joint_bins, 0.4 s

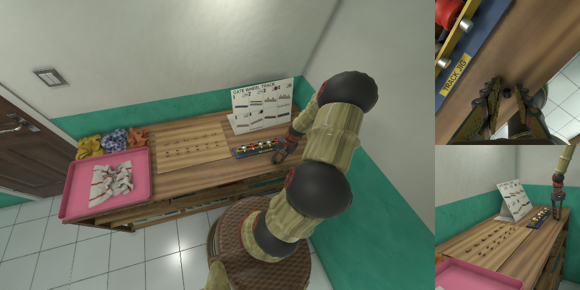R joints 40 19 44 94 3 31 7, 385 -291 28, -9 10 -99, -76 -65 0, 26. Torso joints 257. Base. Camera 42 170 934, 50 -13 -85, -25 -97 0

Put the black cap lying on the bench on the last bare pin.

128 129 128 127 128 127 128 50 128 128 128 128
